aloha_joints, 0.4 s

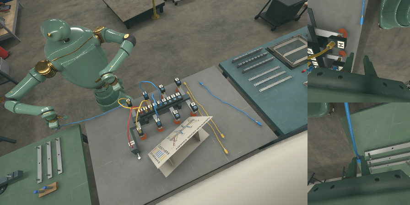R joints 71 85 -76 125 114 -123 12, 328 -453 118, -11 -32 -94, 95 -32 0, 13. L joints 107 19 -101 97 128 -112 4, 470 88 181, 7 21 -97, -94 34 0, 30. Torso joints 347. Base. Camera 1178 -63 1087, -44 23 -87, 65 75 -13
[1.863, 0.328, -1.768, 1.702, 2.241, -1.958, 0.077, 0.27, 1.236, 1.481, -1.323, 2.184, 1.987, -2.140, 0.206, 0.12, 0.347, 0.000, 0.000, 0.000]

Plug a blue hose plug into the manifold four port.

[1.861, 0.329, -1.768, 1.703, 2.240, -1.957, 0.077, 0.27, 1.344, 1.433, -1.433, 2.205, 2.022, -2.172, 0.303, 0.00, 0.348, -0.005, -0.021, 0.007]
